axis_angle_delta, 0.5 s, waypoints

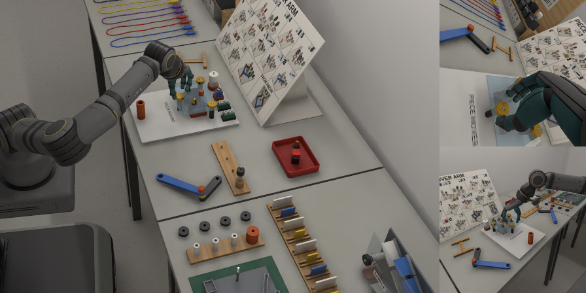R 487 107 79, 0 0 -100, 62 78 0, 37, tips 13 14 104, 18 64 105, 3 64 105. Camera 353 -1159 1134, 14 69 -71, 99 -16 4

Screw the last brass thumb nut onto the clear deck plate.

position: 0.0 0.0 -0.1; rotation: 0.01 0.00 1.00 44.5; gripper: 3.7; thumb: 0.0 0.0 0.0; middle: 0.0 0.0 0.0
